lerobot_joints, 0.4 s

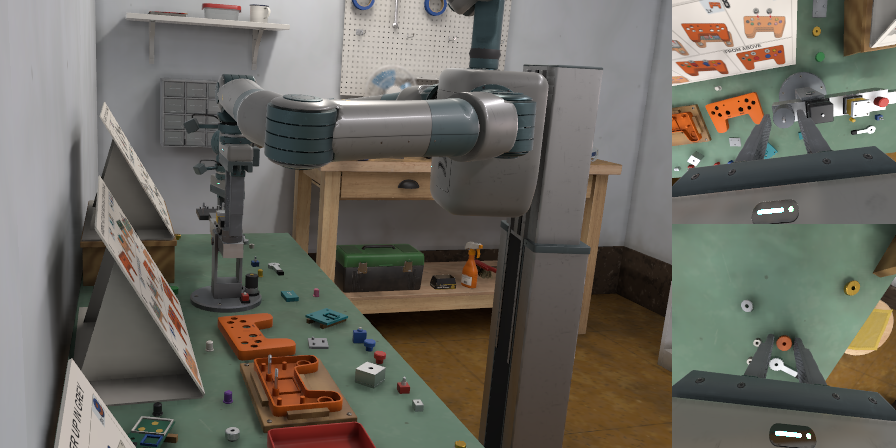R joints 77 54 -90 95 81 -79 13, 613 -378 18, 0 0 -100, 46 -89 0, 37. L joints 88 34 -83 110 90 -96 -92, 563 136 174, 0 1 -100, 21 -98 0, 49. Torso joints 674. Base. Camera 478 1505 503, -8 -97 -22, -100 7 6
{"right_j1.pos": 76.6, "right_j2.pos": 54.5, "right_j3.pos": -90.1, "right_j4.pos": 94.5, "right_j5.pos": 81.2, "right_j6.pos": -79.5, "right_j7.pos": 13.4, "right_grip.pos": 29, "left_j1.pos": 88.1, "left_j2.pos": 34.0, "left_j3.pos": -83.3, "left_j4.pos": 109.9, "left_j5.pos": 89.9, "left_j6.pos": -96.0, "left_j7.pos": -91.8, "left_grip.pos": 38, "t1.pos": 673.5, "forward.pos": 0.0, "left.pos": 0.0, "turn_left.pos": 0.0}

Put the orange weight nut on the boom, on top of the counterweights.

{"right_j1.pos": 77.3, "right_j2.pos": 54.7, "right_j3.pos": -89.9, "right_j4.pos": 95.0, "right_j5.pos": 81.7, "right_j6.pos": -80.3, "right_j7.pos": 11.9, "right_grip.pos": 0, "left_j1.pos": 88.7, "left_j2.pos": 33.9, "left_j3.pos": -82.9, "left_j4.pos": 109.9, "left_j5.pos": 90.6, "left_j6.pos": -96.5, "left_j7.pos": -91.8, "left_grip.pos": 38, "t1.pos": 673.7, "forward.pos": 0.0, "left.pos": 0.0, "turn_left.pos": 0.0}
